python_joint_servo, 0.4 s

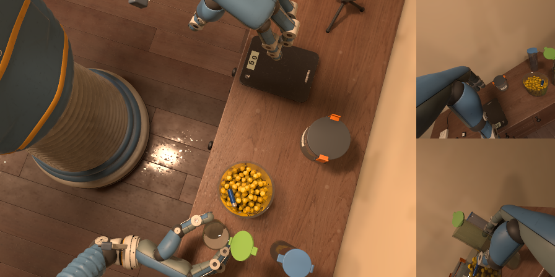R joints 82 44 38 100 -56 70 60, 734 -229 117, 57 82 1, 82 -57 -1, 54, tips 27 32 198, 37 111 200, 7 112 199, -22 114 194. L joints 166 -8 4 118 10 -10 -2, 643 193 397, 0 0 -100, -100 0 0, 154, tips 26 17 196, 37 -167 198, 7 -168 200, -22 -169 194. Torso joints 319. Camera 700 -148 1159, -6 15 -99, 95 31 -1
right.servo_j([1.428, 0.762, 0.664, 1.741, -0.974, 1.221, 1.052])
right.gripper.move(0.054)
right.move_thumb(0.027, 0.032, 0.198)
right.move_index(0.037, 0.111, 0.200)
right.move_middle(0.007, 0.112, 0.199)
right.move_ring(-0.022, 0.114, 0.194)
left.servo_j([2.889, -0.139, 0.068, 2.056, 0.181, -0.178, -0.027])
left.gripper.move(0.154)
left.move_thumb(0.026, 0.017, 0.196)
left.move_index(0.037, -0.167, 0.198)
left.move_middle(0.007, -0.168, 0.200)
left.move_ring(-0.022, -0.169, 0.194)
torso.move(0.319)

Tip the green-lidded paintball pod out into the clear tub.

right.servo_j([1.425, 0.759, 0.665, 1.736, -0.973, 1.221, 1.053])
right.gripper.move(0.039)
right.move_thumb(0.028, 0.058, 0.193)
right.move_index(0.037, 0.096, 0.197)
right.move_middle(0.007, 0.105, 0.197)
right.move_ring(-0.022, 0.111, 0.193)
